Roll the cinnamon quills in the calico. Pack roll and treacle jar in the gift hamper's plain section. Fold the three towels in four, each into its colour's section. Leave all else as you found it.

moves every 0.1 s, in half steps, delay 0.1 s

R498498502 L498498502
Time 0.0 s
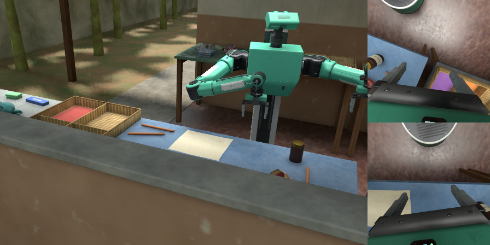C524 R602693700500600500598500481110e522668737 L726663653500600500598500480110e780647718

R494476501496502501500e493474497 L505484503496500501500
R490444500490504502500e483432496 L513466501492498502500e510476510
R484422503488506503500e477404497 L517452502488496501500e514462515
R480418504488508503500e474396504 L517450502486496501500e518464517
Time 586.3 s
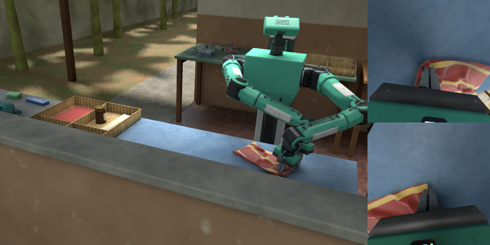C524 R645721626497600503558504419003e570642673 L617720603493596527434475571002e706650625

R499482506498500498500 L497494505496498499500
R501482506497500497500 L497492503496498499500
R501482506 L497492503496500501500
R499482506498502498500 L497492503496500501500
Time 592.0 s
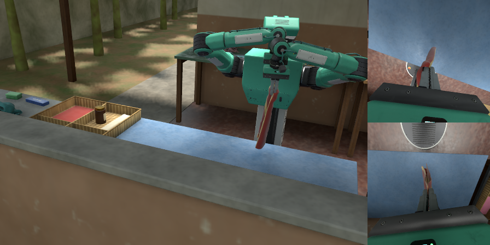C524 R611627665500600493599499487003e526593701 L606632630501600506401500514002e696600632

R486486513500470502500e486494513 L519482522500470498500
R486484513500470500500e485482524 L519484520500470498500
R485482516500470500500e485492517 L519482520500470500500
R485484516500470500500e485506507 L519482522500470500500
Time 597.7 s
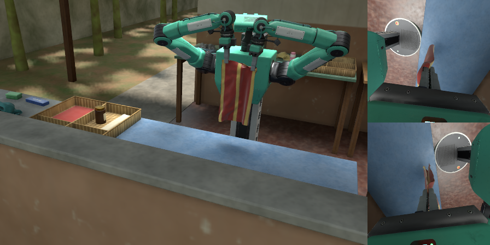C524 R552615695507600498539499592003e467589737 L584620681494600503460500408002e675582671

B499437500
B499435501
R497500503 B498433501
B498431500
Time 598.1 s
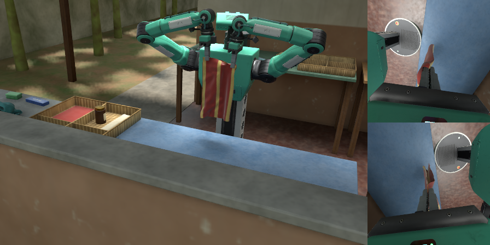C524 R527615706507600498539499592003e441589748 L559620693494600503461500408002e649582683

B498429500
B498427500
B498427501
B499426501
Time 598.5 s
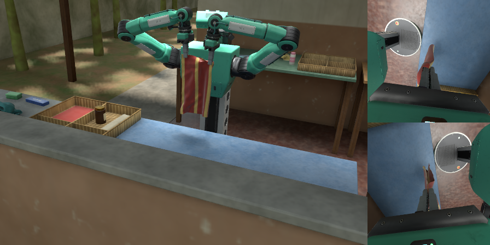C524 R498616720507600498539499592003e412589761 L530620706494600503461500408002e621582696

B499425501
B498426500
B498426500
B498426500
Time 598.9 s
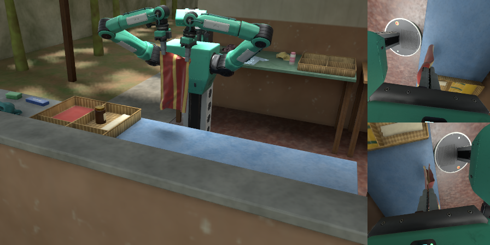C524 R469616733507600498539499592003e382589775 L500620720494600503461500408002e591582710

B498426501
B498427501
B498429500
B498431500
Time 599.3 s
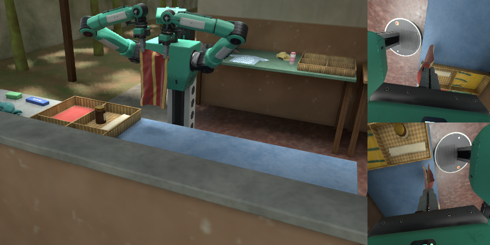C524 R439616747507600498539499592003e353589788 L471620733494600503461500408002e562582724

B499432501
B499434501
B498436500
B498438500
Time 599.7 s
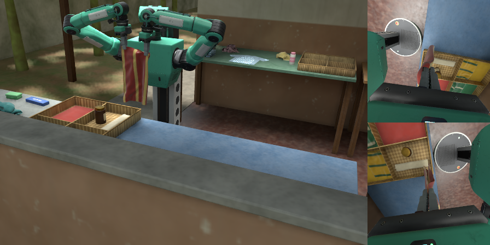C524 R412616759507600498539499592003e326589800 L444620745494600503461500408002e535582736

B499442501
B499445500
B499448500
B499450501
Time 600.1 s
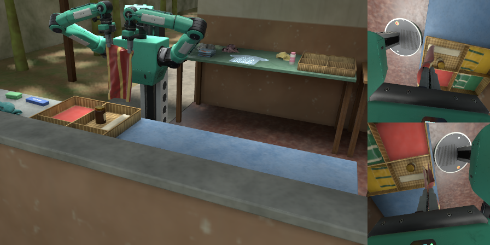C524 R389616769507600498539499592003e304589810 L421620756494600503461500408002e513582746

B499454501
B499458500
B499462500
L502498502 B499467500
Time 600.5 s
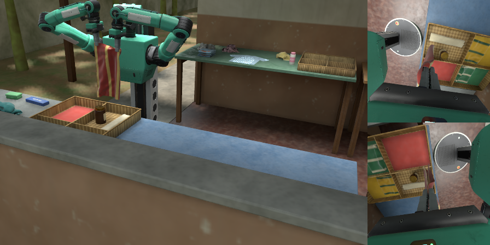C524 R371616777507600498539499592003e287589817 L403620764494600502461500408002e496582754

B499471500
B499474500
B499479500
B500484500
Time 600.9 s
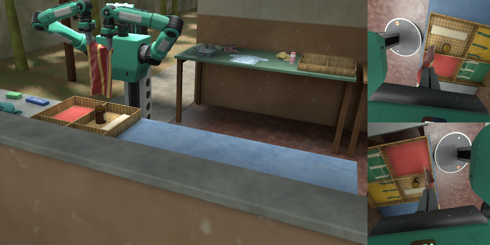C524 R360616783507600498538499592003e276589822 L392620769494600503461500408002e485582759

B500488500
B500492500
hold
hold
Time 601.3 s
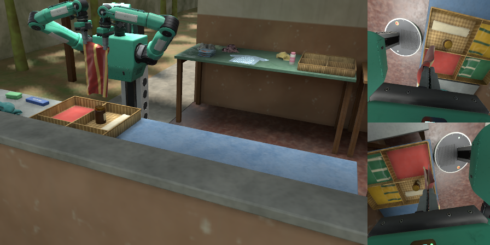C524 R356616784507600498539499592003e273589824 L388620771494600503461500408002e482582760

hold
hold
hold
hold
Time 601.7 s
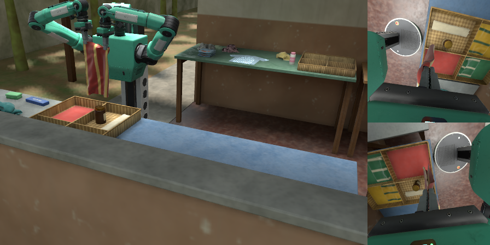C524 R356616784507600498538499592003e273589824 L388620771494600503461500408002e482582760

hold
hold
hold
hold
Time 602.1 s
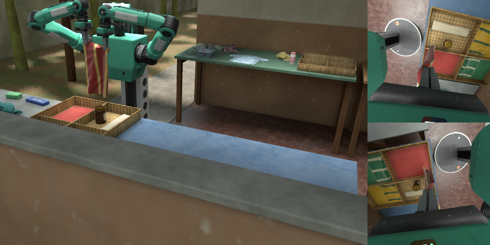C524 R356616784507600498539499592003e273589824 L388620771494600503461500408002e482582760

hold
hold
R489502525 L491504523
R479506545 L479508543
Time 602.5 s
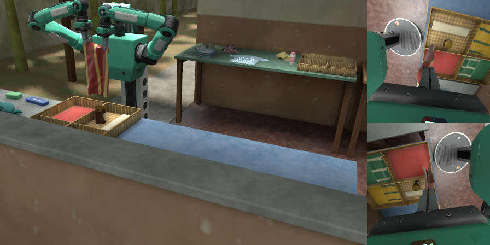C524 R356616785507600498539499592003e272589825 L388620771494600503461500408002e481582760

R473506555 L473508555
R473504553500500500500 L473506555500502500500
R476506550500502500500 L475506553e469480507
R478508548 L475506553e467478509
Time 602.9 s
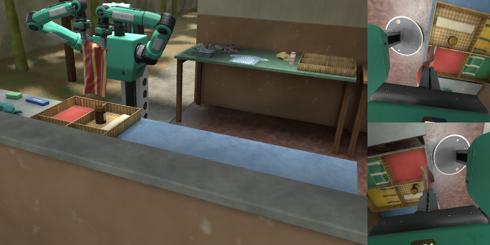C524 R350617796507600498539499592003e265591832 L382622782494600502460500408002e475578761

R476508550 L475508553e467480507
R476506550 L475508553e464482506
R474508551 L474508551e464482506
R475510546500500502500 L477510544500502502500e466486505
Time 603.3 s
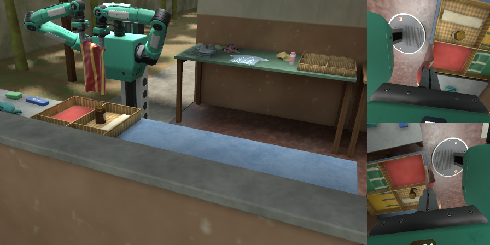C524 R345619806507600498540500592003e258593840 L377624793494600502460500408002e467573763

R484516530 L486516528e478494501
R496522511500500500500 L496522511
R502526500 L502526500
R504526499 L503528497
